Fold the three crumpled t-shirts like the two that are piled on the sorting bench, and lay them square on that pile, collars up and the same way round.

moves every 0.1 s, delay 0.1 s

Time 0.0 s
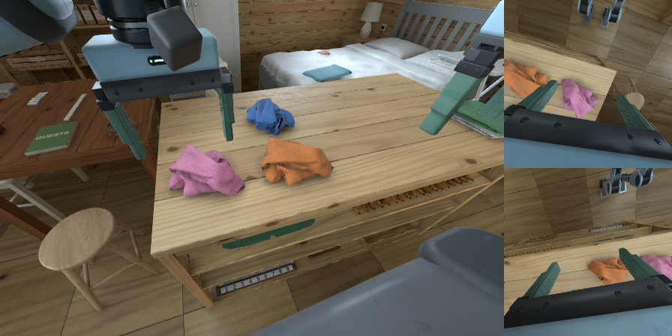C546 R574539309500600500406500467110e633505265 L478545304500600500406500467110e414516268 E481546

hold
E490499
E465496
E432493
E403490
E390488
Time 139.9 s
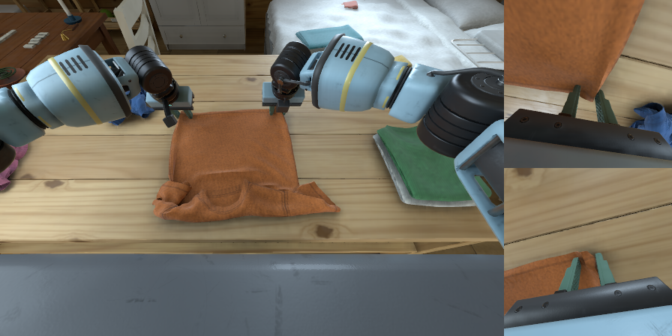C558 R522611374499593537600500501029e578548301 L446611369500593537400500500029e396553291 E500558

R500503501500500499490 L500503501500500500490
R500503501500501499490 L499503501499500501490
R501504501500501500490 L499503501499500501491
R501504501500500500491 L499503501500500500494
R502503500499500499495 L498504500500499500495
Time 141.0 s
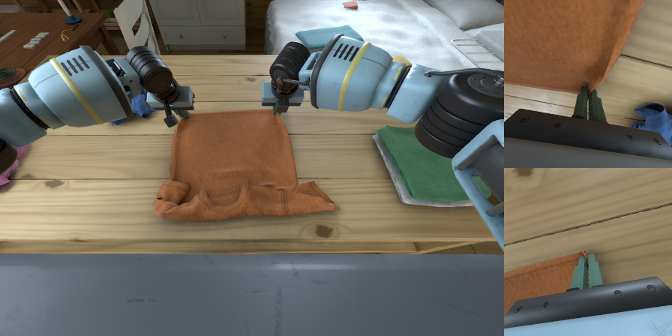C558 R521611374499593537600501500004e577548301 L446611370500593538400500500004e396553291 E500558

hold
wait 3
R501495499 L499496499
R501486496 L499486496500500501500
R501472493501499500500 L500471492501502500500
R501462488502497500500 L501461487502504500500
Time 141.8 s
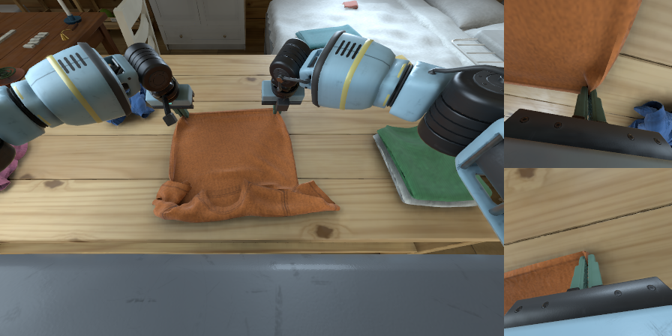C558 R521607372500593538600500501004e580545301 L446607368500593537400500501004e394550290 E500558

R503456484503492501500 L504455485503508499500e485480492
R506455481504488501500 L506453485505512499500
R508453478506486501500 L507453484506514499500
R508455475506486501500 L509456482506514499500
R509457473505486501500 L511456481505514498500e487483490
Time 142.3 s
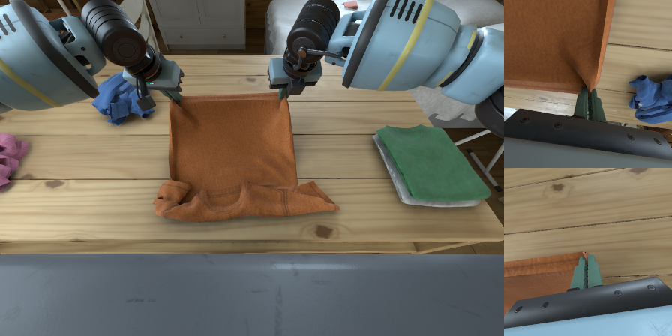C558 R524584363490589545598501519004e596534296 L449584360510589544402501519004e386542285 E500558

R510460472505486501500e532482483 L513457480505514499500
R511459473505486501500 L513458479506514499500
R510458473505487501500 L512458477506514499500e490485489
R508455475506487502500e525484481 L510456477506514498500
R506454476506486503500 L509456477505514497500
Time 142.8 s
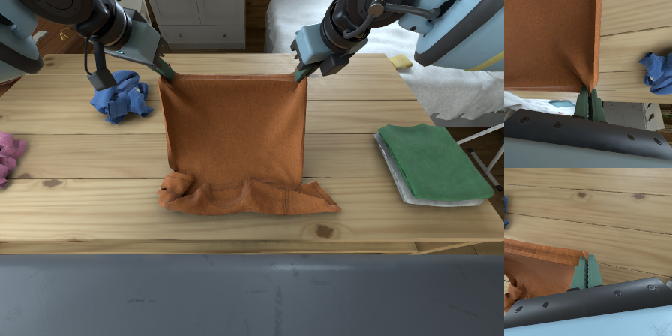C558 R528562349477584549590500543004e611526286 L456561350524583550410500543004e380534280 E500558

R506457478505487503500 L509458477505513496500
R506453480505488504500 L509454477505512496500
R505452479505489505500 L508452478505511495500
R504452477505489505500 L507452479505511495500
R503454476505489505500 L507454480505511495500
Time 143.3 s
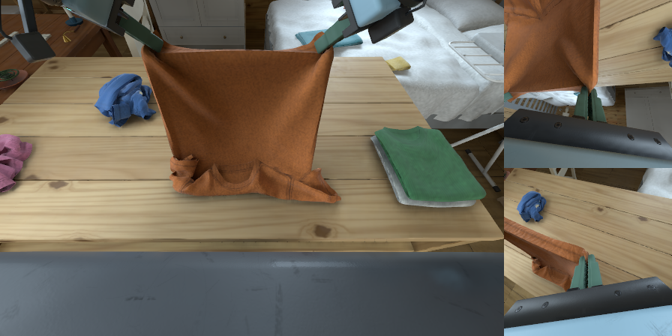C558 R531539337459576551579501562004e620523278 L460539338541576551421501562004e377529276 E500558

R504455475505489505500 L508455479505511495500
R505454475505489505500e510491484 L508454478505511495500
R506453476505489505500 L507452477505511495500e501486496
R506452478504489505500 L505451477505511495500
R506450481505489505500 L504449477505511494500
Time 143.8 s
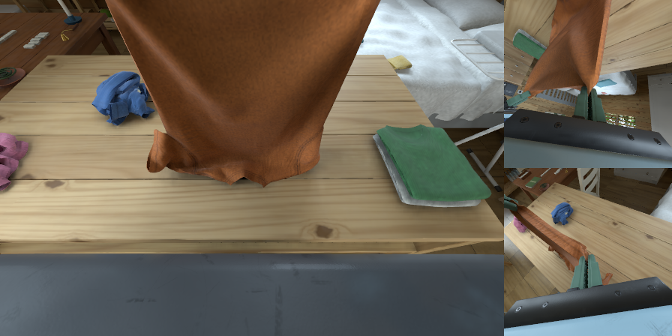C558 R534512323443567548565501576004e625516270 L464511325558566548436501576004e377520273 E500558

R505457483504490505500 L505458479504510495500
R503461485504491505500 L506462480504509496500e504487499
R502470488503493503500 L505471484503507497500
R502479491502495502500 L503479489502505497500
R501489495 L501490495
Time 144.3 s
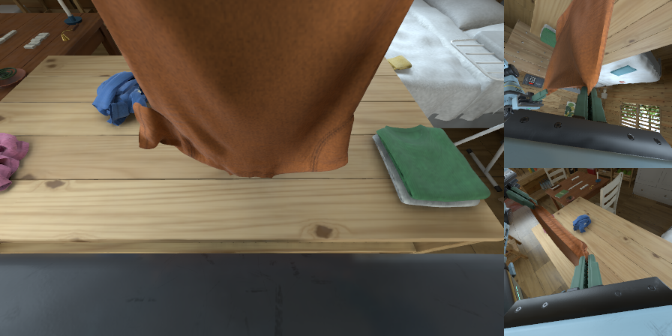C558 R536491315431559542552500586004e624512269 L466491315570558542449500586004e379515273 E500558

L501497499501501500500
hold
L500500500
hold
hold
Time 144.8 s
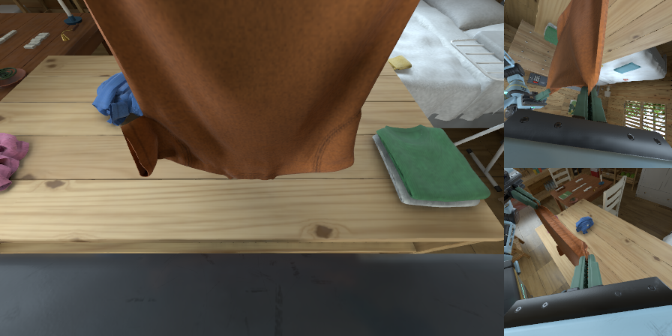C558 R536490315430558541551500586004e624512269 L467489314571558541450499587004e379515273 E500558

hold
hold
hold
hold
hold
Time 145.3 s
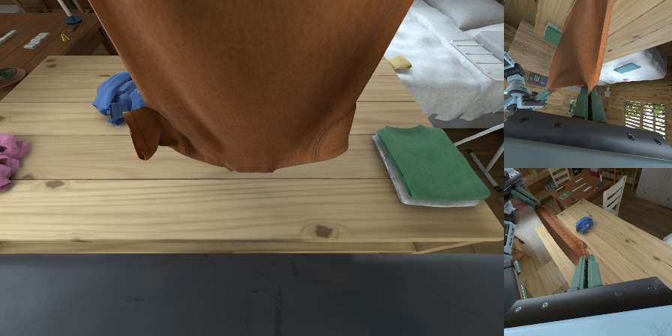C558 R536490315430558541551500586004e624512269 L467489314571558541450499587004e379515273 E500558

hold
hold
hold
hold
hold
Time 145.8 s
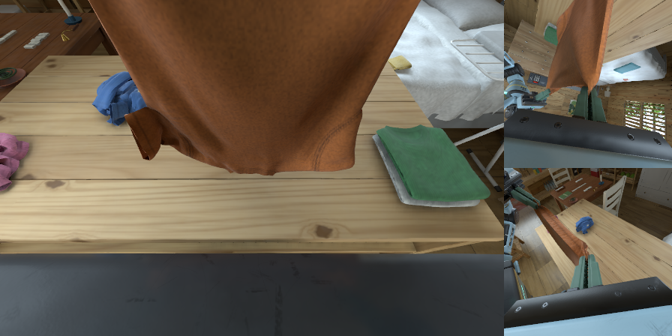C558 R536490315430558541551500586004e624512269 L467489314571558541450499587004e379515273 E500558

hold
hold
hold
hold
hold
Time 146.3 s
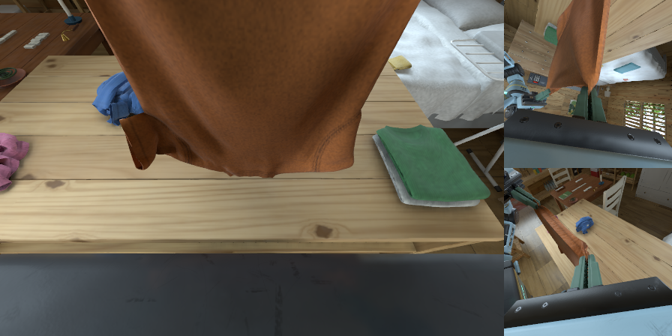C558 R536490315430558541551500586004e624512269 L467489314571558541450499587004e379515273 E500558

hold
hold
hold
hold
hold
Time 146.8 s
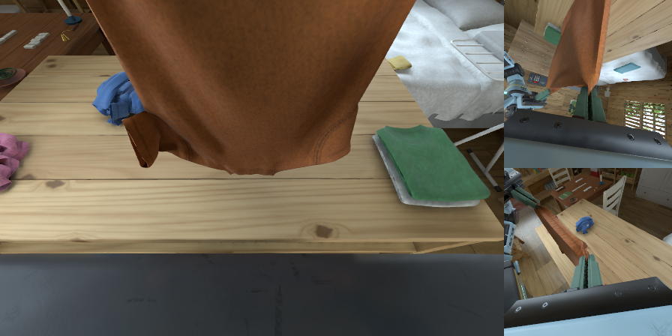C558 R536490315430558541551500586004e624512269 L467489314571558541450499587004e379515273 E500558

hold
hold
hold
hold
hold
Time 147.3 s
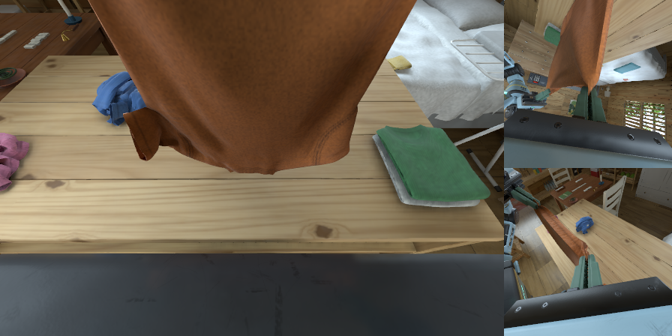C558 R536490315430558541551500586004e624512269 L467489314571558541450499587004e379515273 E500558

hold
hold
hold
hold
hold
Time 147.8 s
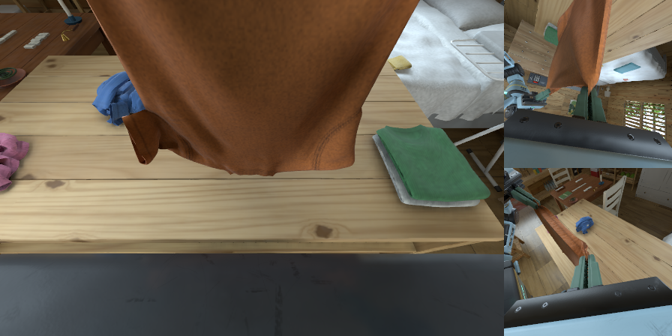C558 R536490315430558541551500586004e624512269 L467489314571558541450499587004e379515273 E500558

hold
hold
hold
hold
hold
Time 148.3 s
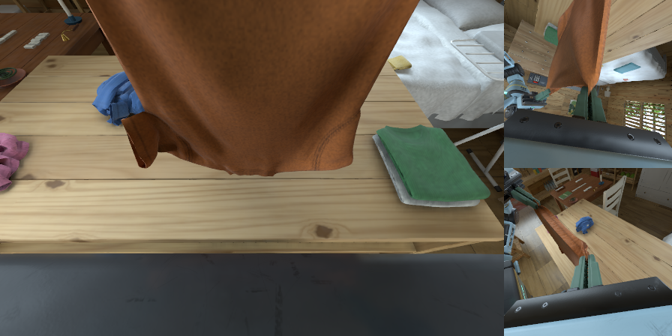C558 R536490315430558541551500586004e624512269 L467489314571558541450499587004e379515273 E500558

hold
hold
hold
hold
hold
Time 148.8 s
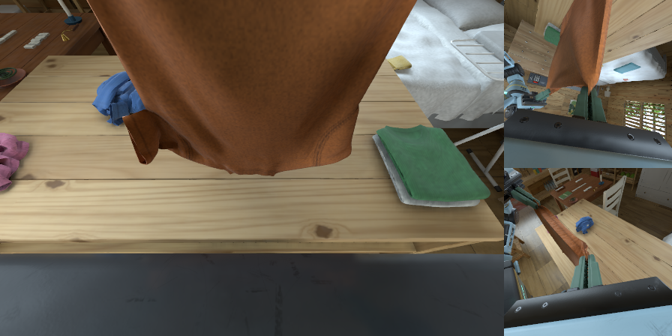C558 R536490315430558541551500586004e624512269 L467489314571558541450499587004e379515273 E500558

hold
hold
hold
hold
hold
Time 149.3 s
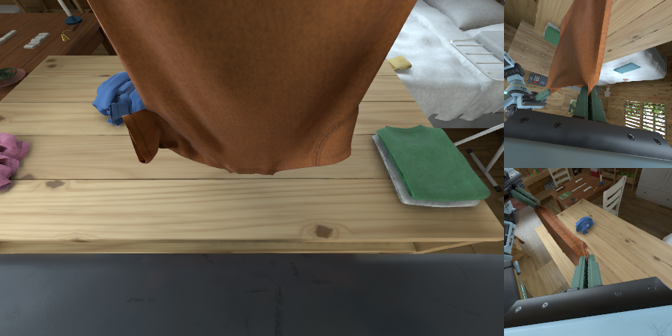C558 R536490315430558541551500586004e624512269 L467489314571558541450499587004e379515273 E500558

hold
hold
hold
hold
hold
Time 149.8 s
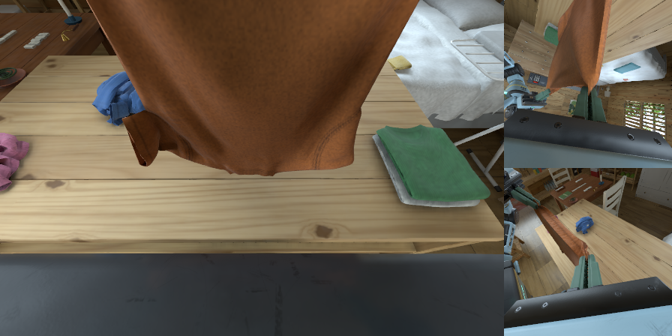C558 R536490315430558541551500586004e624512269 L467489314571558541450499587004e379515273 E500558

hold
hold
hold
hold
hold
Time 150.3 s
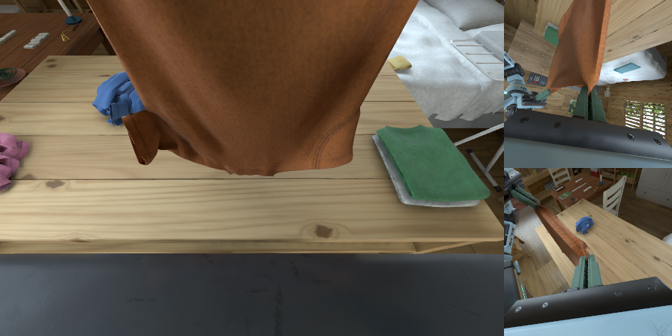C558 R536490315430558541551500586004e624512269 L467489314571558541450499587004e379515273 E500558

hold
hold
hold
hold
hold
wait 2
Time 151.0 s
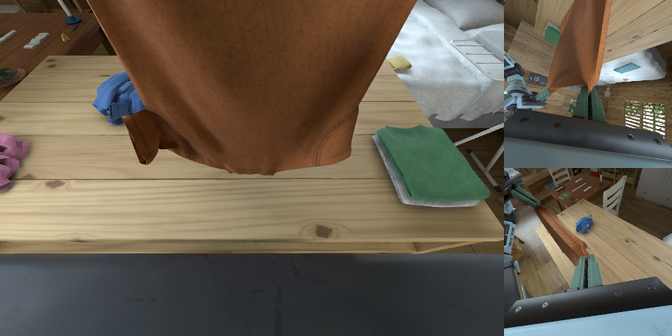C558 R536490315430558541551500586004e624512269 L467489314571558541450499587004e379515273 E500558

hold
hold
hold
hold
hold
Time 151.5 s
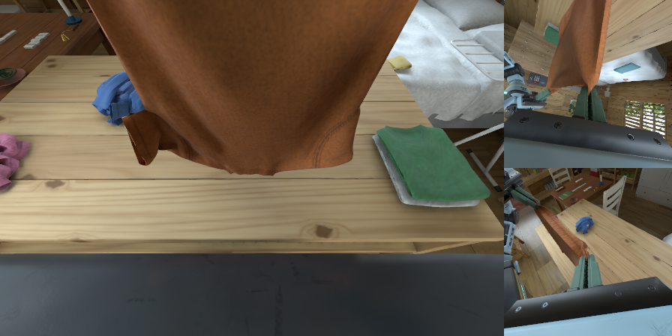C558 R536490315430558541551500586004e624512269 L467489314571558541450499587004e379515273 E500558

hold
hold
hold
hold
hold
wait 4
